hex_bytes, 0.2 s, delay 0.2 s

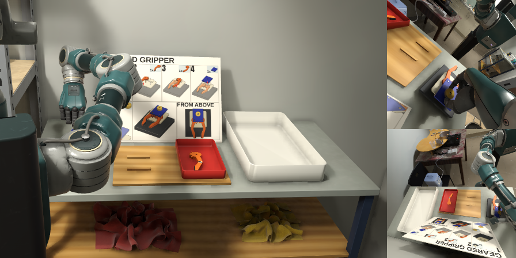R -315 573 1241, 1 100 0, 20 0 -98, 13, tips 15 27 124, 15 67 125, 7 44 72, -10 40 63, -21 39 57. Base. Camera 656, 3 41 91, 100 -7 0

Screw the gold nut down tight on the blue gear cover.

8008028097FB7F9C6FFFF8008008008008008008018017E8800800800800800800800800800
